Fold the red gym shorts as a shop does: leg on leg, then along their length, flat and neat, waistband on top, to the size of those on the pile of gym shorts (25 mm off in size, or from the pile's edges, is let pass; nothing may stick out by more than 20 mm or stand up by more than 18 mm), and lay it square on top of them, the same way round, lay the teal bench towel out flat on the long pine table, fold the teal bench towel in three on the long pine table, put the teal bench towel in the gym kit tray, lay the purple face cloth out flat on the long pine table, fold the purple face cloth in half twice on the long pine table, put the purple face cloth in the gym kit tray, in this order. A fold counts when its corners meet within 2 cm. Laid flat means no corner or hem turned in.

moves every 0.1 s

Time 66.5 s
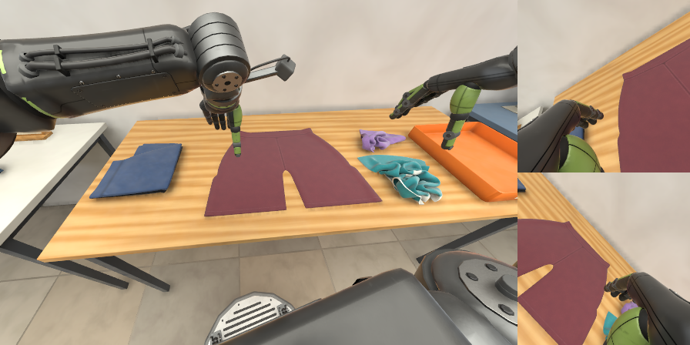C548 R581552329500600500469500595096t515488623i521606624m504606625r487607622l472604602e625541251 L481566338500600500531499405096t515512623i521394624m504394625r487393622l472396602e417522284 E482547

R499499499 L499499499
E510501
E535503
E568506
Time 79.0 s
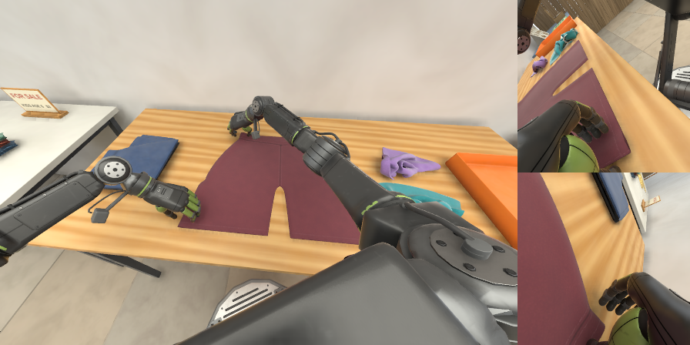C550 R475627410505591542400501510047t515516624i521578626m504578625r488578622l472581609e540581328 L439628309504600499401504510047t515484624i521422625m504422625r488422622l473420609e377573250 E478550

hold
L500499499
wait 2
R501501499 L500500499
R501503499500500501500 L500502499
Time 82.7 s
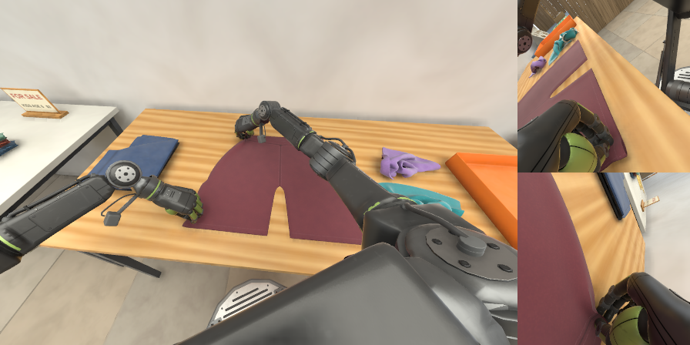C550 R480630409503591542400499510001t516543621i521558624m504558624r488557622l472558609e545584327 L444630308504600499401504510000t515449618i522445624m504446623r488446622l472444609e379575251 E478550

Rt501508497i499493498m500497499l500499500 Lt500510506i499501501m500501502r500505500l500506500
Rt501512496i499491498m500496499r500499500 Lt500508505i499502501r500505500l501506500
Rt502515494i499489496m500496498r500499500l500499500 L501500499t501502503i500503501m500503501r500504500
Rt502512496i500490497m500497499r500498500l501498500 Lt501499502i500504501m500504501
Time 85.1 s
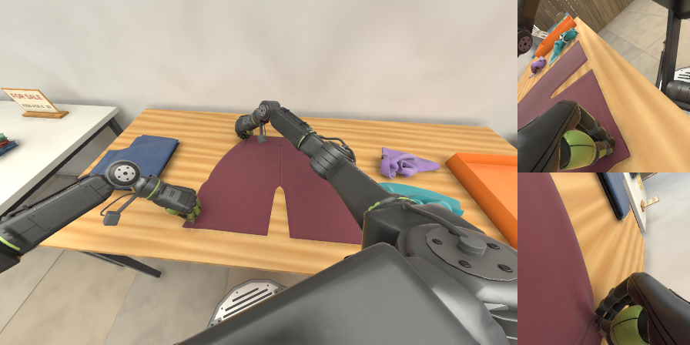C550 R480630409503591542400499510000t515545622i520557626m503554625r488550622l472552609e545584328 L444629308504600499401504510000t516453624i522447626m507453625r488452622l472450609e379575251 E478550

L500492499t499509500i499495499m497490500r500488500l498487501
L500493500500500499500t500512501i500494500m498491500r500494500l499491500
Rt505525487i502480492 Lt501511499i500492499m500489500r500487501l500488500
Rt505524488i503480492 L500497499t500511500i500494500m500495500r500494500
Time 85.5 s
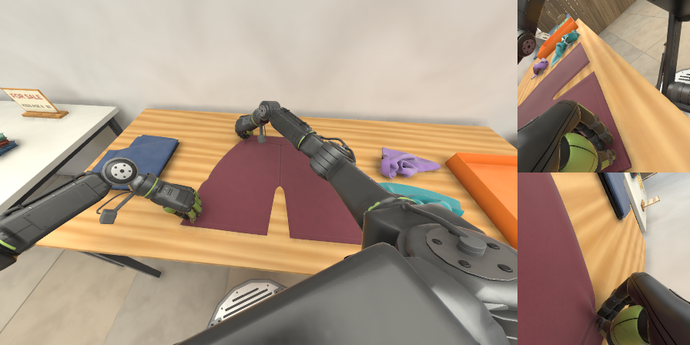C550 R480630409503591542400499510000t514545622i516558626m503554625r488549622l472552609e545584327 L444627308505600499401505510006t516463624i522441626m504443625r488442622l472439610e378574251 E478550

Rt504520490i504482493m501494497 L501498499t500511499i499491499m500489500r500492499l501492500
Rt503513495i504487495m501496498 L501498499500500499500t500507501i499494500m500493501r500495499l501498500
Rt501515494i500485495m501495498l500499500 Lt500512501i499489500m500487501r500488500l501491500
Rt501518492i499484494m501494498 Lt500503500i500496500m500496500r500496500l500497499
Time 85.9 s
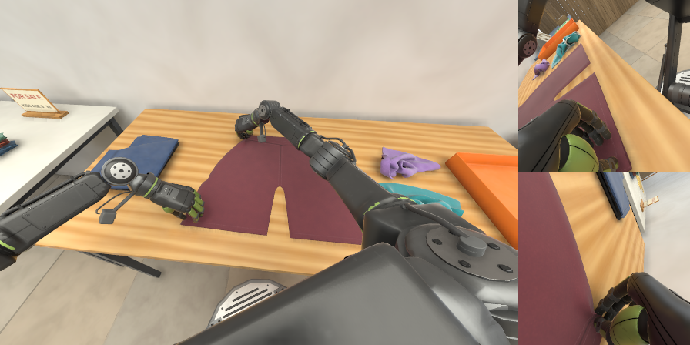C550 R480630410503591542401498510000t517544623i522557626m504554625r488549622l472551609e545584327 L444627308506600499401506510028t515474625i521432626m504432626r488431622l473431610e378574251 E478550

Rt502522490i498482493m500493497 Lt500512500i500489500m500488500r500489500l500489500
Rt502525487i498480491m500491496r500499500 L501500500r500492500l500490499
Rt503527485i498479490 Lt500508500r500492500l500491500
hold
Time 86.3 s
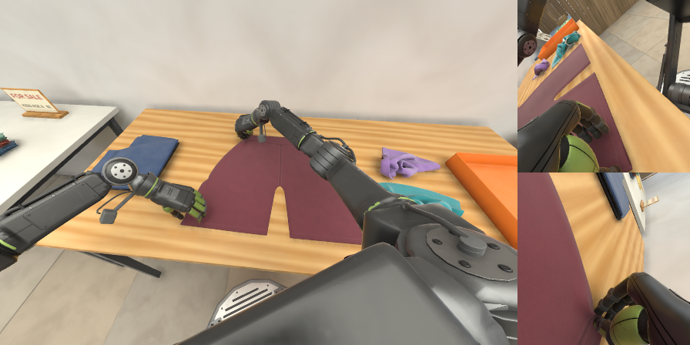C550 R480629410503591542401498510000t517545623i522557626m504553625r488549622l472551609e545584327 L444627308506600499401506510046t515484625i521423626m504422626r488423622l473420609e378574251 E478550

Ri498479491
Lt500501500i500499500r500499500
Lt500504500i500496500m500497500r500496500l500497500
Rt504522489i503480493m501493497 L501499499
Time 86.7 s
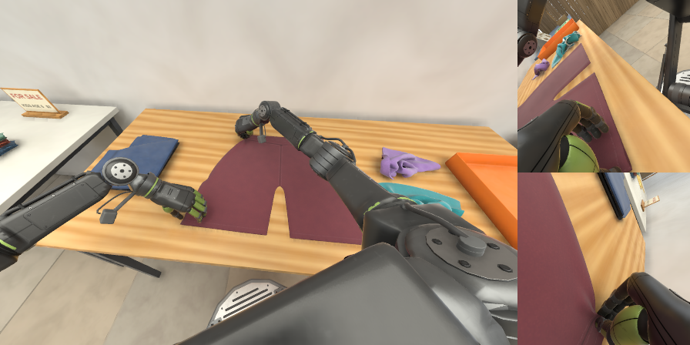C550 R480630409503591542400499510000t514545622i516558626m503553625r488549622l472551609e545584327 L444627308506600499401506510050t515486625i521421626m504421626r488420622l472418609e378574251 E478550

Rt503515494i504485495m501496498
Rt502512495i504486495 Lm500498500l500498500
Rt502516493i503484494m501495497l500499500 Lt500504500i500496500m500496500r500496500l500497500
Rt502520491i500482493m501494497 Ll500497500
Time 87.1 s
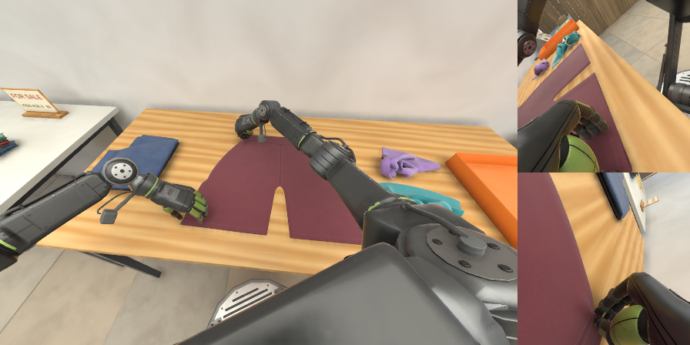C550 R480630410503591542401498510000t517544623i521557627m504553625r488549622l472550609e545584327 L445627308506600499401506510057t515489625i521417626m504417626r488417622l472415609e378574251 E478550

Rt502523489i499481492m501493496 L500500499t500503500i500497500r500497500l500498500
Rt502526487i498479491m501492496
Rt503528485i499478490m500491495
L500501500
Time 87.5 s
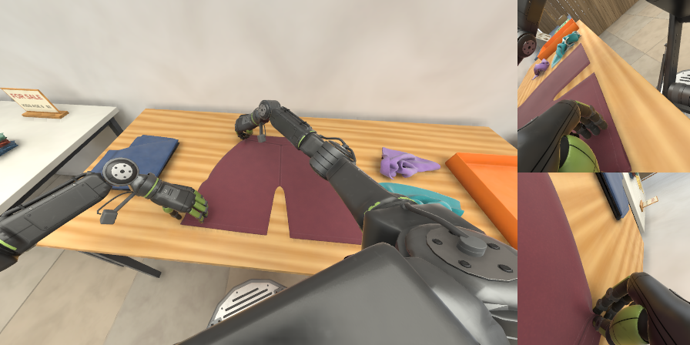C550 R480629410503591542401498510000t518545623i524557626m504553625r488549622l472550609e545584328 L444627308506600499401506510060t515491625i521415626m504416626r488415622l472413609e378574251 E478550

Ri495479491 L501503499
Rm501492496 L501504499
Rr500499500 L500505499
L500506500
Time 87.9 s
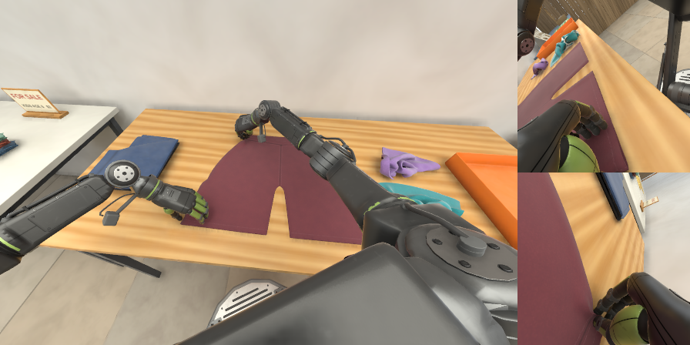C550 R480629410503591542400498510000t518545623i523557627m504552625r488548622l472550609e545584328 L444629308506600499401506510060t515491625i521415626m504416626r488415622l472413609e379575251 E478550

L501504500
hold
L500504499
hold
Lt499497500i500502500m500502500r500502500l500502500
L501503499t499495500r500506500l500506500e500500500
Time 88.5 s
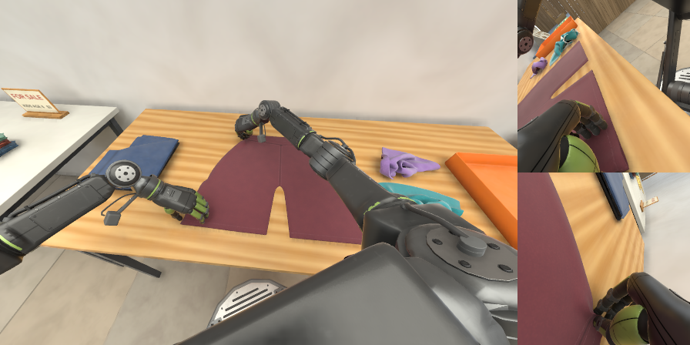C550 R480629410503591542401498510000t518545623i523557627m504552625r488548622l472550609e545584328 L444629309505600499401505510060t516491624i521416626m504416626r488415622l472414609e379575252 E478550

L502503499t500488499i500506500m500504499e500499501
L503502498t500478497i500510499m500506498r500505500
L504502498t501469494i500514498m500508498r500503500l500502500
L505502499t502471494i500515498m500510499r500505500l500504500
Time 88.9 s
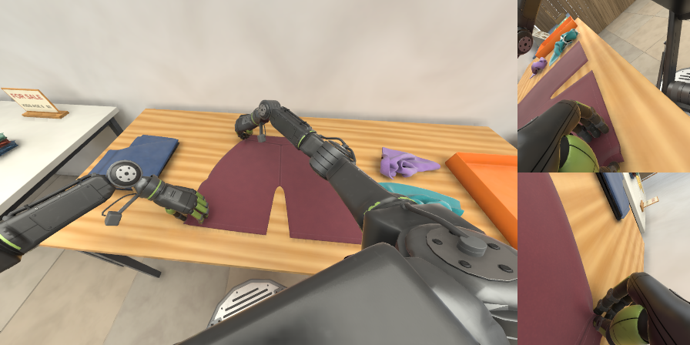C550 R480629410503591542400498510000t518545623i523557627m504552625r488548622l472550609e545584328 L445630308505600499401506510035t516473622i521425625m504422624r488421622l472420609e379574252 E478550

L504501499t501485497m500509500r500508500l500508500
L502500499t500498500i500507499r500509500l500508500
L502501498t499503502i500503500m500505500r500508500l500508500
L503502498t499505502i500501500m500502500r500504500l500504500
